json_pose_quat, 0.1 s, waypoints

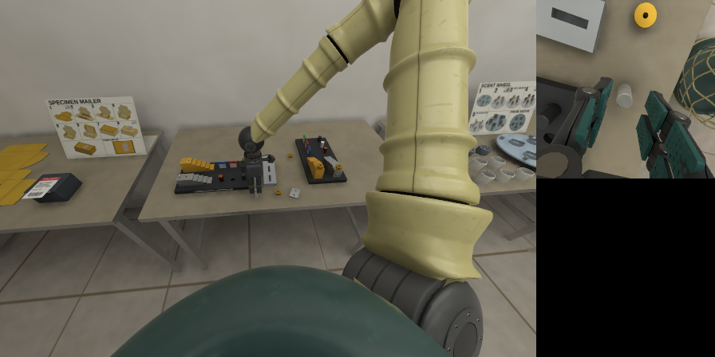R 581 -221 77, 0 0 -100, -92 39 0, 40. Base. Head -28 47. Camera 120 -38 653, 60 -32 -73, -47 -88 0
{"arm": {"position": [0.581, -0.221, 0.077], "rotation": [0.002, 0.552, -0.834, 0.000], "gripper": 0.040}, "base": [0.000, 0.000, 0.000], "head": [-0.488, 0.824]}

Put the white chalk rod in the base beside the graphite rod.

{"arm": {"position": [0.582, -0.221, 0.067], "rotation": [0.001, 0.549, -0.836, 0.002]}, "base": [-0.001, 0.000, 0.000], "head": [-0.471, 0.820]}
